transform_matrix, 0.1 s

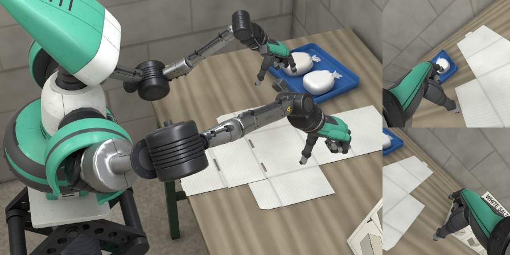R 587 -239 203, 0 0 -100, 100 10 0, 72, tips 15 -12 123, 15 106 124, 6 43 74, -9 40 66, -21 39 60. L 624 164 131, 0 0 -100, -99 -10 0, 72, tips 15 12 123, 15 -105 124, 6 -44 74, -10 -40 66, -21 -39 60. Base. Camera 42 -1211 1253, 17 73 -66, 96 -27 -5
right matrix: -0.098 0.995 -0.004 0.587 0.995 0.098 0.000 -0.239 0.000 -0.004 -1.000 0.203; gripper: 0.072; thumb: 0.015 -0.012 0.123; index: 0.015 0.106 0.124; middle: 0.006 0.043 0.074; ring: -0.009 0.040 0.066; little: -0.021 0.039 0.060
left matrix: 0.101 -0.995 -0.005 0.624 -0.995 -0.101 -0.002 0.164 0.002 0.005 -1.000 0.131; gripper: 0.072; thumb: 0.015 0.012 0.123; index: 0.015 -0.105 0.124; middle: 0.006 -0.044 0.074; ring: -0.010 -0.040 0.066; little: -0.021 -0.039 0.060
base: 0.000 0.000 0.000

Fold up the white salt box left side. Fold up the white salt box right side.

right matrix: -0.115 0.993 -0.001 0.587 0.993 0.115 0.003 -0.238 0.003 0.000 -1.000 0.201; gripper: 0.071; index: 0.015 0.105 0.124
left matrix: 0.079 -0.997 -0.001 0.623 -0.997 -0.079 -0.005 0.164 0.005 0.002 -1.000 0.130; gripper: 0.071; index: 0.015 -0.104 0.125; little: -0.021 -0.038 0.060
